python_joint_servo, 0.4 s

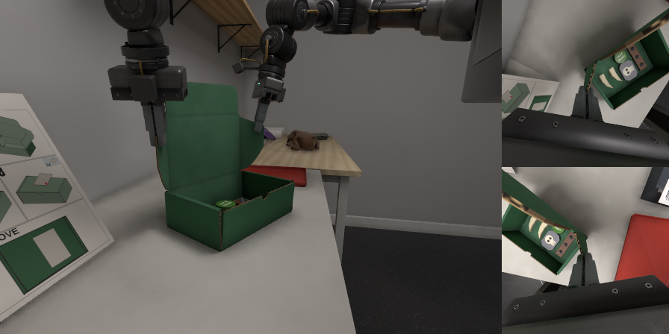R joints 101 21 -103 100 -67 1 -52, 562 -100 994, 17 18 -97, 66 -75 -2, 2. L joints 101 30 -105 90 -66 9 -87, 607 192 991, 14 -22 -97, -85 -53 0, 2. Torso joints 758. Base. Camera 226 539 1052, 47 -85 -22, -87 -49 1
right.servo_j([1.771, 0.364, -1.801, 1.740, -1.175, 0.021, -0.902])
right.gripper.move(0.002)
left.servo_j([1.755, 0.529, -1.827, 1.562, -1.144, 0.150, -1.511])
left.gripper.move(0.002)
torso.move(0.758)
base.move(0.000, 0.000, 0.000)

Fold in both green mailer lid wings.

right.servo_j([1.772, 0.306, -1.790, 1.826, -1.236, -0.103, -0.466])
right.gripper.move(0.000)
left.servo_j([1.735, 0.548, -1.781, 1.740, -1.175, -0.053, -1.083])
left.gripper.move(0.000)
